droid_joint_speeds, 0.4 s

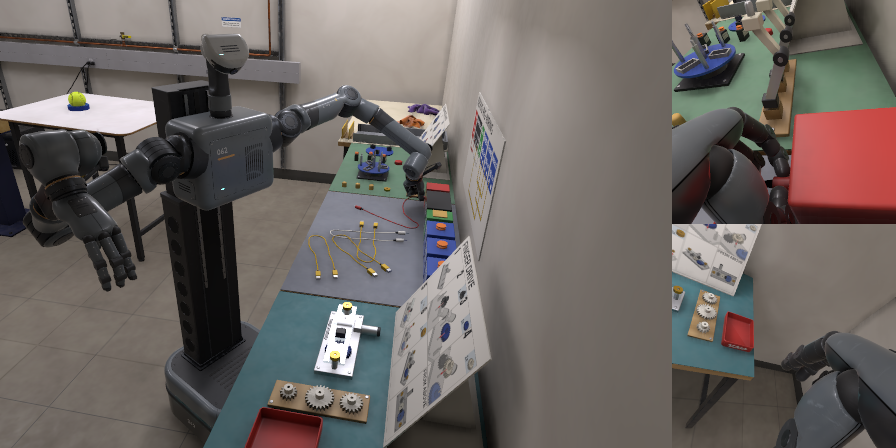R joints -19 64 60 123 83 -99 7, 368 -527 316, 0 0 -100, 100 0 0, 96, tips 17 -13 122, 29 106 123, 6 107 125, -18 107 121. L joints 41 103 -80 76 -105 65 -32, 356 725 33, 28 25 -93, 80 -59 8, 0, tips 14 -36 107, 25 -56 109, 6 -45 63, -14 -43 56. Torso joints 618. Base. Camera 1126 -829 789, -54 70 -46, 78 63 4

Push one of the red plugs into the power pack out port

[0.00, -0.01, 0.02, 0.00, 0.00, -0.01, -0.01, 0.00, 0.000, 0.000, 0.000, 0.000, 0.000, 0.000, 0.000, 0.000, 0.000, 0.000, 0.000, 0.000, -0.03, 0.11, -0.01, 0.16, -0.01, -0.03, 0.08, 1.00, -0.017, 0.040, 0.019, 0.003, -0.044, 0.026, 0.000, 0.000, 0.000, 0.000, 0.000, 0.000, 0.000, 0.001, 0.000, -0.005]
